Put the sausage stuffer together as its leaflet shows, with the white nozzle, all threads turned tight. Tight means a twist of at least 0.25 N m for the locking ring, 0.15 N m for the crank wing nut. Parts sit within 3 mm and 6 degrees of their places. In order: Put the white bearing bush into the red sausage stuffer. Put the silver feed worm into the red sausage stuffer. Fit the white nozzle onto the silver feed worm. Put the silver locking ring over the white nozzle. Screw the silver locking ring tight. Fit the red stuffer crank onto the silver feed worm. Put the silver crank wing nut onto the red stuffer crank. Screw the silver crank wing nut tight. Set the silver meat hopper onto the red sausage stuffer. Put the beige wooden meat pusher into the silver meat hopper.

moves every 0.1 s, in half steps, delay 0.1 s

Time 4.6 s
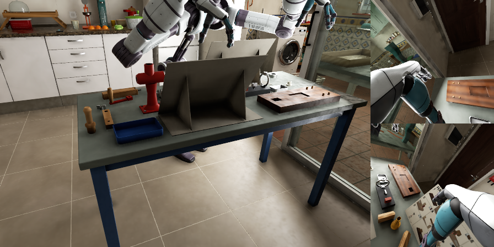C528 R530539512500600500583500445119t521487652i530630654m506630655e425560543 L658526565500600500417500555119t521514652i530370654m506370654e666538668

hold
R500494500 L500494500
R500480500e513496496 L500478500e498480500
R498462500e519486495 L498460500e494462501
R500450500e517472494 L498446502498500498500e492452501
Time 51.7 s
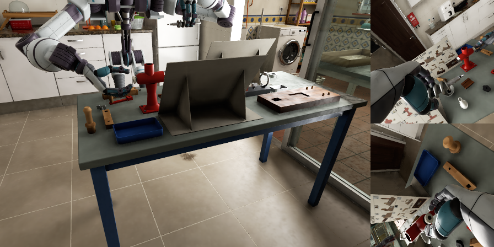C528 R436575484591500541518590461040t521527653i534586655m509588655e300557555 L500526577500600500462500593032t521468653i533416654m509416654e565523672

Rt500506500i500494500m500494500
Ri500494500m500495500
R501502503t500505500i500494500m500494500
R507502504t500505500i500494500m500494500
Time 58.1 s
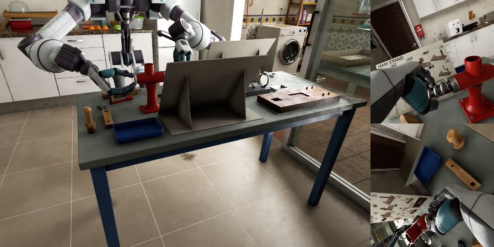C528 R440576485591500541518590461017t522539653i534577655m509577655e303558555 L491576507490594467457525587031t521468653i534416654m509416654e543560645

L494498498
L494502498
L494504498
Rt500501499 L494504498
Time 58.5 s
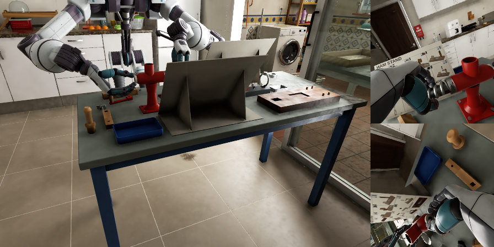C528 R440576485591500541518590461017t521539654i534577655m509577655e303558555 L490576507490594467457525587031t521468653i534416654m508416654e542561644

L496504501
L497504501
L498504499
L499502497501500496500
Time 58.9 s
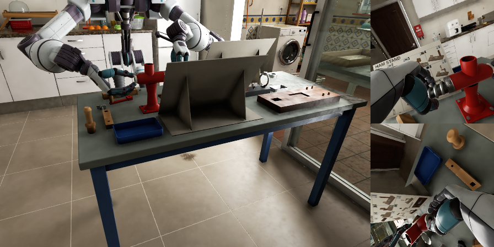C528 R440576485591500541518590461017t521539653i534577655m509577655e303558555 L489577506490594467457525587032t521468653i534416654m508416654e542562644

L497498497505502491500e501486484
L494492498507502485500
L494490498508500481500
L493488496508500481500
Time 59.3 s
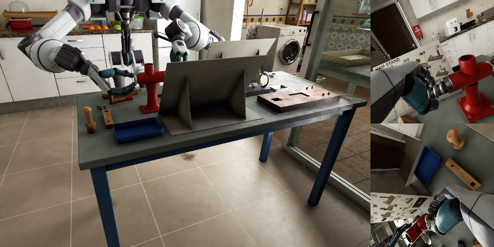C528 R440576485591500541518590461017t521539653i534577655m509577655e303558555 L489577506495595470459526588031t521468653i534416654m508416654e542560641

L493486496507500485500
L492488498505500489500
Rt500500501 L496492501
hold
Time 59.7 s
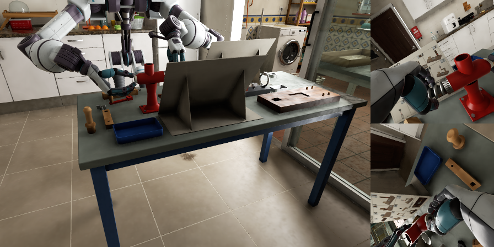C528 R440576485591500541518591461017t521539653i534577655m509577655e303558555 L488575506505597474462526589032t521468653i534416654m508416654e540557635

hold
L500496500
L498496499
L490496497
Rt500500499 L483496495
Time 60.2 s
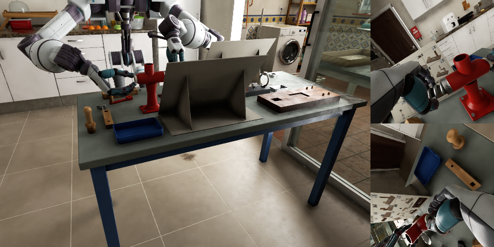C528 R440576485591500541518590461017t521539654i534577655m509577655e303558555 L487575506506597475462525589032t521468653i534416654m508416654e540557635

L479496493
L479496493
L487496496
hold
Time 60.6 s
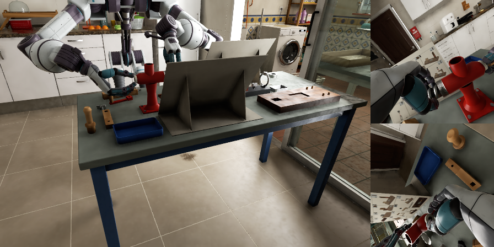C528 R440576485591500541518591461018t521539653i534577655m509577655e303558555 L483575504506597475462525589032t521468653i534416654m508416654e537558632

L499496502
hold
L499498502t503476494i498513497m500510497
Lt501492498i499504499m500504499e504494501
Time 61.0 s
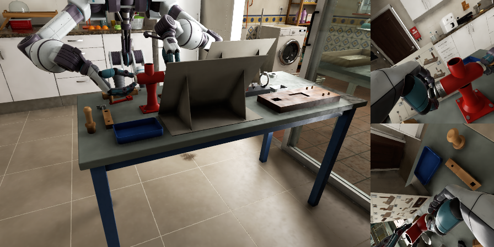C528 R440576485591500541518591461017t521539653i534577655m509577655e303558555 L483575504506597475462525589032t521468653i534416654m508416654e537558631

Lt500501500i500499500m499500500
Lm500499500
Li500499500
Rt500501501 Lt500500499m500499500
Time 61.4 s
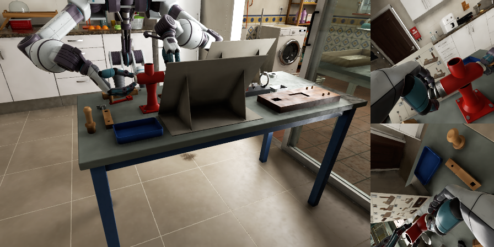C528 R440576485591500541518590461017t521539653i534577655m509577655e303558555 L483574504506597475462526589036t521471653i534414654m508415654e537557631

Lt500502500i500498500m500497500
Lt500507500i500493500m500493500
Lt500511500i500488500m500490500
Lt500508500i500491500
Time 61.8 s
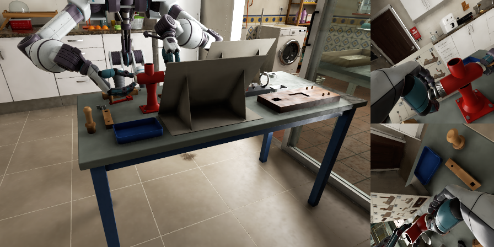C528 R440576485591500541518590461017t521540654i534577655m509577655e303558555 L483574504506597475462526589041t521473653i534411654m508411654e537557631

Lt500504500i500497500m500496500
Rt500500499
hold
Lt500499500m501500500
L506500502
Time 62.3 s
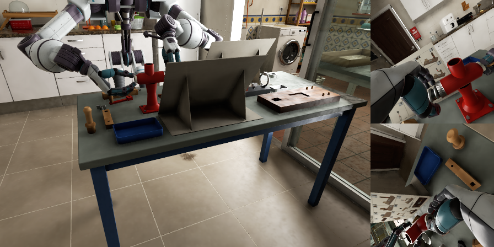C528 R440576485591500541518590461017t521540653i534577655m509577655e303558555 L483574504506597475462526589057t521481653i534404654m508404654e537557631

L529500513
L557500526
L575498534e544484560
L579498537e545480564
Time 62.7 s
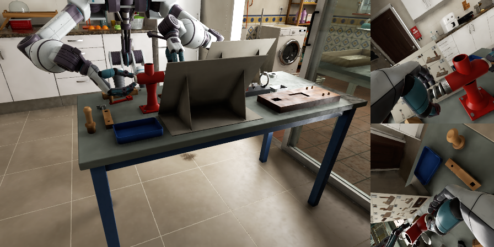C528 R440576485591500541518591461017t521539653i534577655m509577655e303558555 L489574507506597475462525589056t521480653i534404654m509404654e541557636

L577502534e541480565
L572504533e535482563
L542510540e526492556
L508518549e517502547
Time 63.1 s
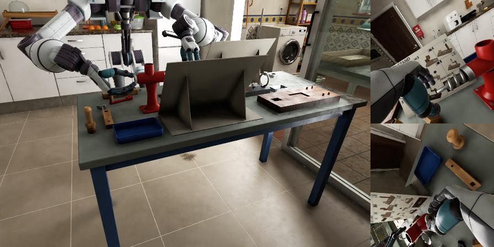C528 R440576485591500541518590461017t521540653i534577655m509577655e303558555 L505575514506597475462526589056t521480653i534404654m509404654e550552650

Rt500499501 L481518540e506508527
L470510522
L468506503
L471504491
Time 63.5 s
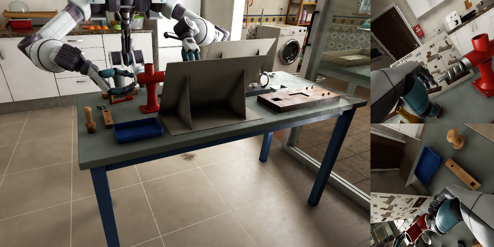C528 R440576485591500541518590461017t521540653i534577655m509577655e303558555 L503577522506596474462526589056t521480653i534404654m509404654e551554656

L469500484
L463500484
L453502481
L454504479e478510462
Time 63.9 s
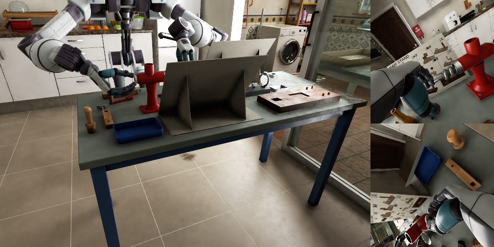C528 R440576485591500541518590461017t521539654i534577655m509577655e303558555 L497578520506597475461526589056t521480653i533404654m509404654e548556651

L456502480e478506462
L460500481e480508464
L474500488i500499500
Rt500500499
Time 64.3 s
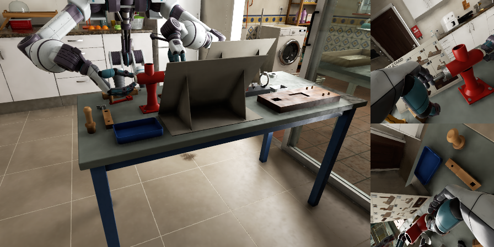C528 R440576485591500541518590461017t521539654i534577655m509577655e303558555 L487578516506597475462525589056t521480653i534404654m509404654e543558643

L500498500
hold
hold
L495500496
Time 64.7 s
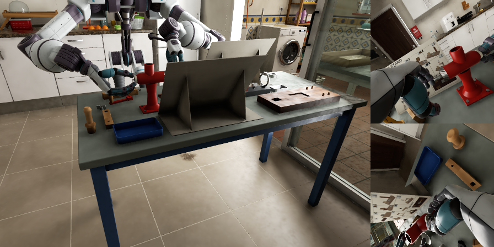C528 R440576485591500541518590461017t521539653i534577655m509577655e303558555 L486578515506597475462526589056t521480653i534403654m509404654e543559642

L487500494
L485498493
Rt500500501 L487498494
Li500501500
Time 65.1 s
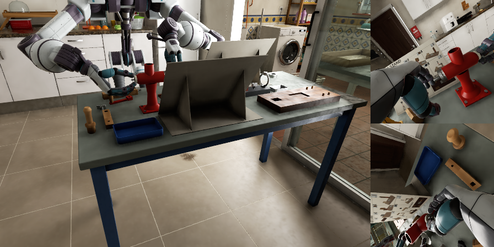C528 R440576485591500541518590461017t521539653i534577655m509577655e303558555 L484578514506597475462525589056t521480653i534403654m509404654e541559640

hold
L500500500
hold
L498500499
L492500498
L487500496
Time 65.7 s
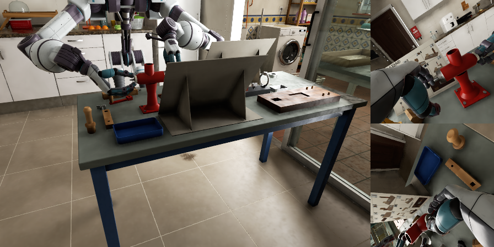C528 R440576485591500541518590461017t521539654i534577655m509577655e303558555 L483578514506597475462526589056t521480653i533404654m509404654e541560639

L485500493
L485500493
L489500496i501499500
Li501499501
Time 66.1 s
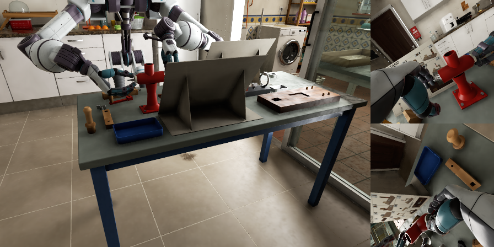C528 R440576485591500541518590461017t521539654i534577655m509577655e303558555 L480578513506597475462526589055t521480653i533405654m509404654e539560637

Rt500499499 L496500501
hold
R498500499i500501500m500501500 L500500500i502499500
R476502490t501495500i500504500m500504500 L513496506
R452502481t501490500i500508500m500508500e475486505 L530490511e522484524
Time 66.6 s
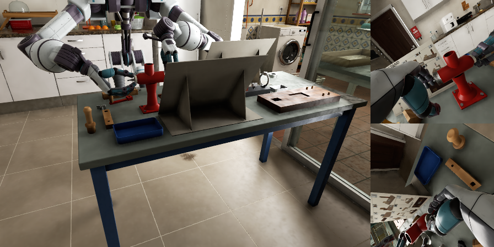C528 R440576485591500541518590461018t521539653i534577655m509577655e303558555 L480578513506597475461526589056t521480653i533404655m509404654e539561637

R441494475t500489501i500510500m500510500 L533478515e524478522
R444482476t500490501i500511500m500511500 L525464514i499501499e521478515
R455470482i500507500m500507500 L516458509e514480502
R462456486t500497500 L513456504e511478497
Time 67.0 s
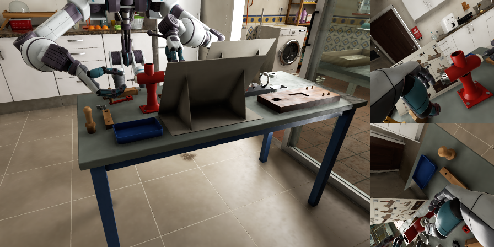C528 R429575481591500541517590461039t521528653i534588655m509588655e297555556 L486573515506597475462526589056t521480653i534403655m509404654e543557641

R469442499495496503500 L511456505e511478497
R472432510487494507500 L512452514e514476502
R472434529475488513500 L513450531501500504500
R469442545464480516500 L515450547503502509500
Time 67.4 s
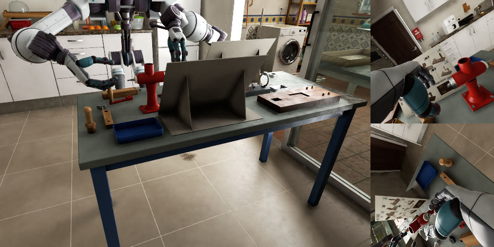C528 R422563480591504542516589458045t522525653i534591655m509591655e292549556 L489563517506597475462526589056t521480653i534404654m509404654e546552641

R470448558459478519500 L516454557505502512500
R473452561458478520500 L516458564505502512500
R471454560458476520500 L515460572505502512500
R470456562459476519500 L517458574505502512500e534468561
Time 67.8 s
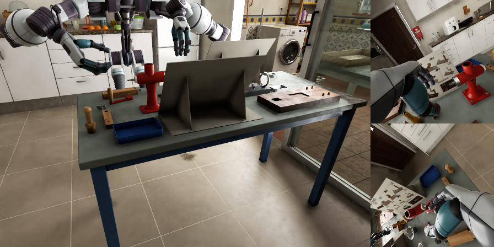C528 R415553491582529550512575435046t522525653i534591655m509591655e282539558 L491553529498597477461521590056t521480653i534404654m509404654e551548649

R470454562459478519500 L516456570506502514500e532464558
R472452564459478519500 L517456568506502514500
R472454564459476519500 L517462568506502514500
R470456562458476520500 L516464570506502514500
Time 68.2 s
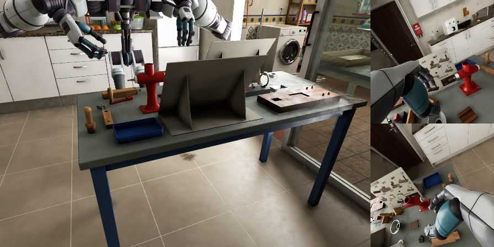C528 R408544505567556548515553417046t522525653i534591655m509591655e273530562 L494544544489597479461515591056t521480653i534404654m509404654e558541662

R470454562458478520500 L516464570506502514500
R472454564459478519500 L516460570507502513500
R473456567459476519500 L514458569505502512500
R473460567461476519500 L512460569504502514500
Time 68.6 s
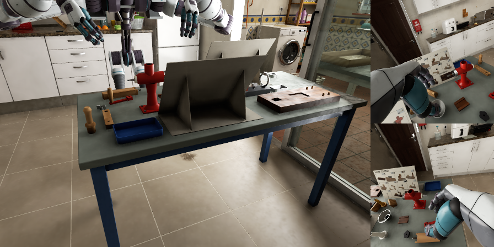C528 R400535518550579535524527407046t522525653i534591655m509591655e265521567 L498536560479596483461508592056t521480653i534404654m509404654e563534677

R473462567460478521500 L516460570506502514500
R475462561462480520500e471460525 L518458564506502514500
R484478539477486512500e481472519 L513472540e507460552
R492492512
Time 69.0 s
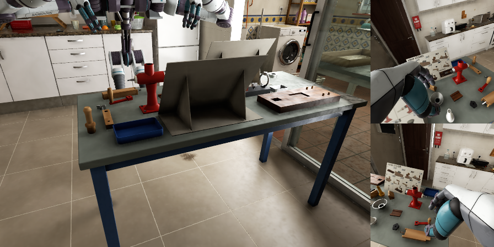C528 R394528532533593515537502407046t522525653i534591655m509591655e258513573 L500527574470594486462502592056t521480653i534404654m509404654e566525694

hold
L500504494
R503502499500500500500
hold
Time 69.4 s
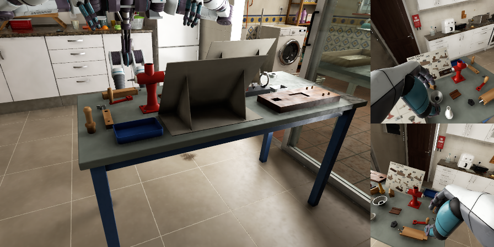C528 R393527533531594513539500408046t522525653i534591655m509591655e257512574 L500526576469594487462500592056t521480653i534404654m509404654e566522696

L501498504
L501500503
R499500497
L500500500
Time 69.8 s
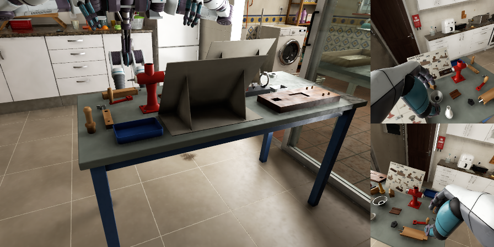C528 R393527533531594513539500408046t522525653i534591655m509591655e257512574 L501526577469594487462500592056t521480653i534404654m509404654e566522697

hold
hold
L490498505486522483500t500497500i500503500m500503500
L481498509472544468500t501494499i500502500
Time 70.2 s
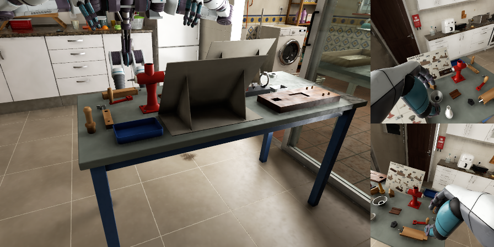C528 R393527533531594513539500408046t522525653i534591655m509591655e257512574 L501526577469594487462500592056t521480653i534404654m509404654e566522697

L477498512468552461500t500499500i500500501m500501500
L477498512466550460500t500498500i500501500m500501500
L477502512466552462500t500493499i500504499m499504499
L479506512466552462500t500499500i500501500m500501500
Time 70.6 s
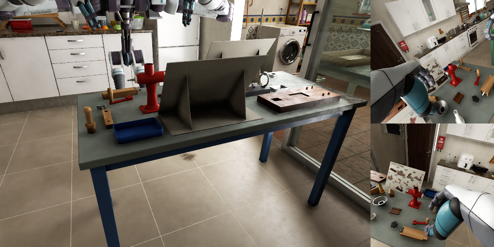C528 R393527533532594513539500408046t522525653i534591655m509591655e257512574 L497525578488596474499526596051t521477653i534405655m509406654e566518708

L481516513466552462500t500502500
L482526511468554463500i500499501
L486542510468554463500
L488556511467550465500
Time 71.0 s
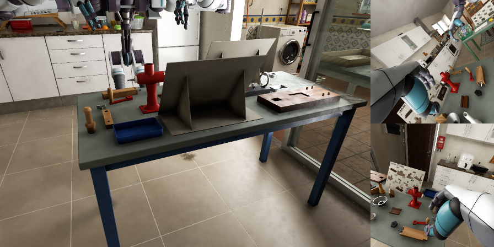C528 R393527533532594513539500408046t522525653i534591655m509591655e257512574 L493528580501588453545542579049t521476653i534406655m509407654e563505723

L491558510473538471500
L496554507481528480500
L499552504486526483500
L499550504486524483500
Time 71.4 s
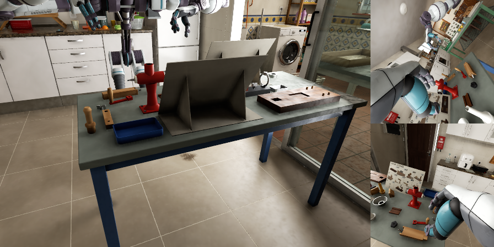C528 R393527533531594513539500408046t522525653i534591655m509591655e257512574 L491539581503577436574541553050t521477653i534407655m509407654e561496729

L497550503488520486500
L499548502488518486500
L499548502488518486500
L497548501490518486500
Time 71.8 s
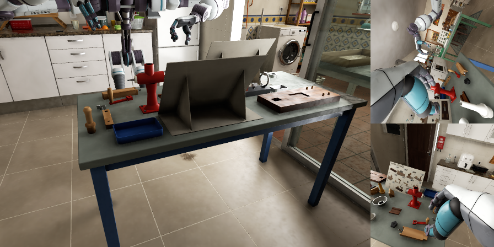C528 R393527533531594513539500408046t522525653i534591655m509591655e257512574 L491550581501570428585537537050t521477653i534407655m509407654e562498728

L497550503490520484500
L501554504488520484500
L501554504486520483500
L501556504486522483500
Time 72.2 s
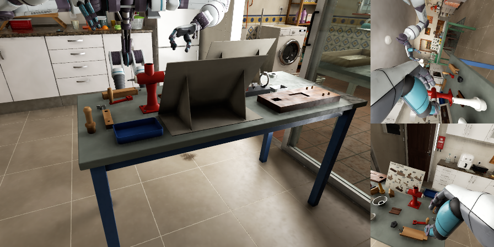C528 R393527533531594513539500408046t522525653i534591655m509591655e257512574 L490560581498563422593529521050t521477653i534407655m509407654e562504727

L502572501484528478500
L503594497479534473500
L503606497476538469500e499574477
L503602499478538470500e495574475
